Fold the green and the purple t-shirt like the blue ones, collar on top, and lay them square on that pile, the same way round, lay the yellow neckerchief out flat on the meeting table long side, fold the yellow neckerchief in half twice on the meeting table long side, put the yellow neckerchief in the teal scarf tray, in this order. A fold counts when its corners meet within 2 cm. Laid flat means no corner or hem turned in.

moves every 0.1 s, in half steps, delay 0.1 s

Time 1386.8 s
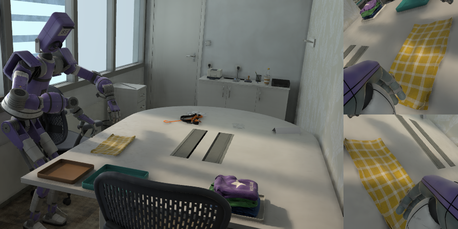C515 R382667744494600498594506533035t515522625i521572625m504572626r487572622e306605688 L405666827496600505437493577034t515478624i521428625m504428625r487428622e355608908

B548506499
B549507499
B542506500
B528503500
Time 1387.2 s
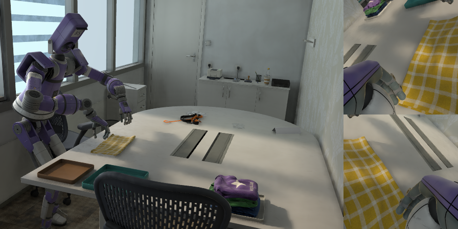C515 R403667741493600498594507533035t515522625i521572625m504572626r487572622e325605685 L427667823495600506437493577034t515478624i521428625m504428625r487428622e375608905

hold
hold
hold
hold
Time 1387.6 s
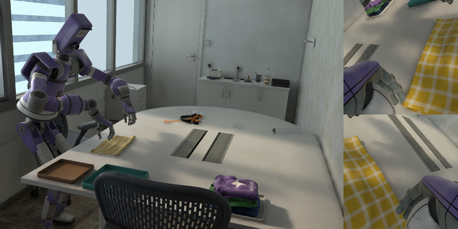C515 R407667740494600498594507533035t515522625i521572625m504572626r487572622e332605684 L431667822495600506437493577034t515478624i521428625m504428625r487428622e382608904

hold
hold
hold
hold
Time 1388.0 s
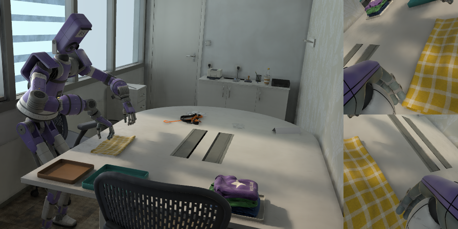C515 R408667740494600498594507533035t515522625i521572625m504572626r487572622e332605684 L431667823495600506437493577034t515478624i521428625m504428625r487428622e382608904

R497500515500494500500t500502500i500499500m500499500r500497500 L504500501500504500500r500503500
R495500531500486500500t501506499i500497499m500498499 L507498500498510499500t500495500i500502500m500501500
R494498550501478498500t500503500i500498500m500497500 L510498500498514499500t500498500m500502500
R493496561501472498500t500503500m500499500r500499500 L512498501498516499500t500498500m500501500
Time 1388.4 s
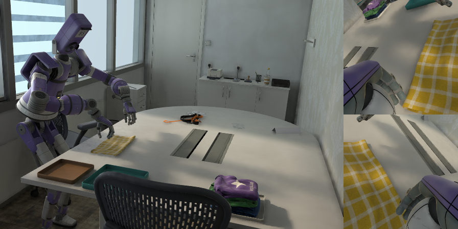C515 R407667743494600498592507537031t515524624i521571625m504571625r487570622e333606684 L431667822496600505440493580033t515477624i521429625m504428625r487430622e382608904

R493498566501472498500t500507499i500496500m500498500 L513498499498518499500t500493498i500504499m500503499
R494500567501472498500t500501500i500499500m500499500 L513498499498520499500t500499500i500501500m500500501
R494500567501472498500t500497500 L512500501500520500500t500496500i500503500m500501500
R495498565501472498500i500501500 L512500501498518499500t500504501i500499500
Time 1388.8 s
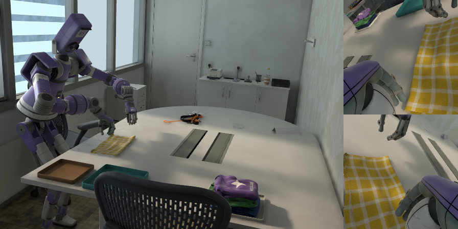C515 R406667758496600497582505556023t515530624i521567625m504568625r487569622e340609688 L434666822497600505451495587025t515471623i521432625m504431625r487431622e384607903

R495498565500472500500e541504524 L508500499498518499500m500501500
R495498565500470500500 L508500499498518499500i500499500
R498498565501470498500 L508502499498518499500
R499502568503472500500 L506502499498518499500
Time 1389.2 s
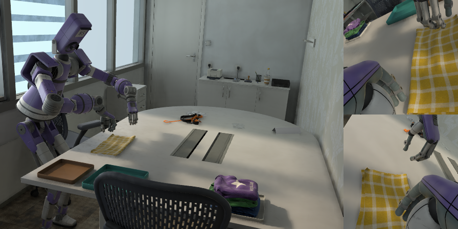C515 R405666774497600496566505575028t515525624i521568625m504568625r487569622e349611694 L436667822499600504466496594028t515475624i521432625m504431625r487431622e385607901

R500504566503472500500 L504500498498518499500
R501504567503472500500 L503502495497520500500
R501508567503472500500 L503508492497520500500
R504512567503472500500 L503512492500520500500
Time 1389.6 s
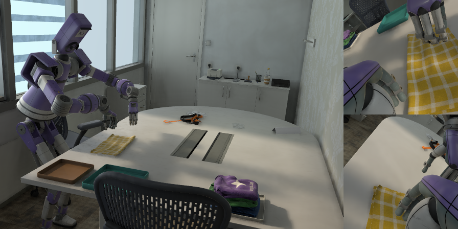C515 R405667789498600498548503588028t515525624i521568625m504568625r487569622e358613702 L437667821499600502480498598028t515475624i521432625m504431625r487431622e387608899

R505514565501472498500 L503516490500520500500
R504516567501470498500e541504553 L502518487497520500500
R505518569503470500500e540504558 L502518487497518500500
R509518567503472500500e533506560 L502518487498518499500
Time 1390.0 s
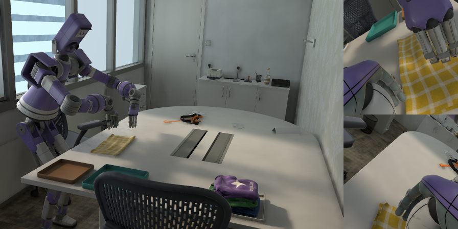C515 R406671804499600498527502596028t515525624i521568625m504568625r487569622e367615714 L438671819500600501496499600028t515475624i521432625m504431625r487431622e389611895

R508518555503478500500e525508552 L501516488498516499500
R506516541503484500500 L500514493498512499500
R503508520501492498500 L498508496500506500500
R501500506
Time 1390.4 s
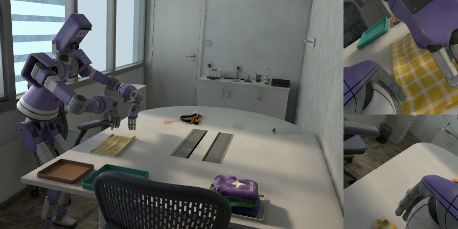C515 R408674815500600500512500599028t515525624i521568625m504568625r487569622e373616725 L438674817500600500506500600028t515475624i521432625m504431625r487431622e391614891

hold
hold
R502510501 L499512494500502500500
R503522502 L499522487
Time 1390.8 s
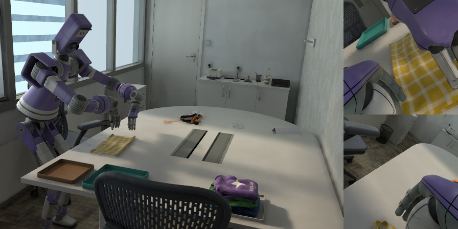C515 R408674815500600500512500599028t515525624i521568625m504568625r487569622e373616726 L438674817500600500506500600028t515475624i521432625m504431625r487431622e391614891

R504534505 L500532483500504500500
R504540505 L502538484500504500500
R503540502 L501538488
R500534500 L499532494500502500500
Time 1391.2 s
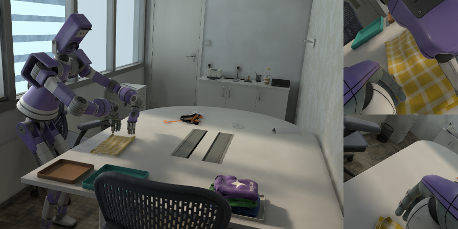C515 R409682816500600500512500599028t515525624i521568625m504568625r487569622e372620728 L438682813500600500509500600028t515475624i521432625m504431625r487431622e392618887

R499530502 L498530496
R500524503 L500526497
R500518503 L501520498
R500514500 L501514498
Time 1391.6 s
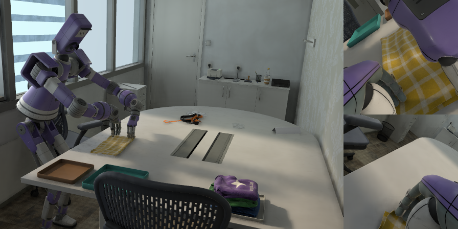C515 R409688816500600500512500599028t515525624i521568625m504568625r487569622e371623731 L438688812500600500510500600028t515475624i521432625m504431625r487431622e391621884

L500506500
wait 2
L500502500
Li500499501
Rt500504500i500496500m500496500r500494500 Lt500495500i500503500m500505500r500506500
Li500504500
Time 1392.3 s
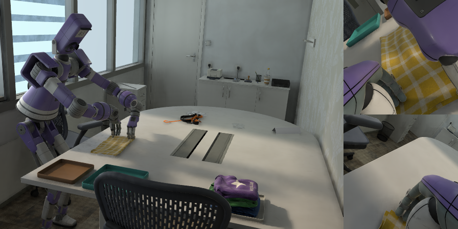C515 R409689816500600500512500599028t515525624i521568625m504568625r487569622e371623731 L438689812500600500510500600028t515475624i521432625m504432625r487431622e391621883

Ri500496500m500496500r500494500 Li500505500m500505500r500506500
Rt500503500i500496500m500496500r500494500 Lt500496500i500504500m500505500r500506500
Rt500503500i500496500m500496500r500494500 Li500504500m500505500r500506500
Rt500503500i500495500m500496500r500494500 Lt500496500i500505500m500505500r500506500
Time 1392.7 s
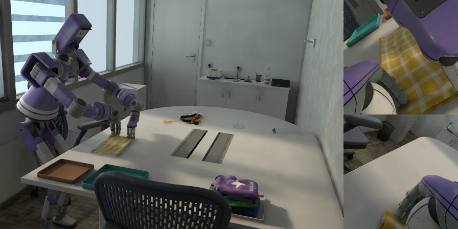C515 R409689816500600500512500599020t515528624i521563625m504563625r487561622e371623731 L438689812500600500510500600018t515470624i521437625m504438625r487439622e391621883

Rt500504500i500495500m500496500r500494500 Lt500496500m500505500r500506500
Rt500504500i500495500m500496500r500494500 Lt499495500i500505500m500505500r500506500
Rt500504500i500495500m500496500r500494499 Lt499495500i500505500m500505500r500506499
Rt500505500i500494500m500496500r500494499 Lt500495500i500505500m500505500r500506499
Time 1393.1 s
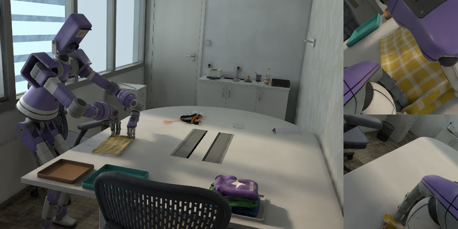C515 R409689816500600500512500599012t515531624i521558626m504558625r487554622e371623731 L438689812500600500510500600008t515466625i521442626m504444625r487447622e391621883

Rt500506500i500494499m500496500r500495500 Lt500494500i500506500m500505500
Rt501506500i500493499m500496500 Lt500494500i500506500m500505500
Rt501506500i500494499m500496501 Lt500492499i500508498m500505499
Rt501507500i500495499m500495501 Lt500494499i500505499m500502499
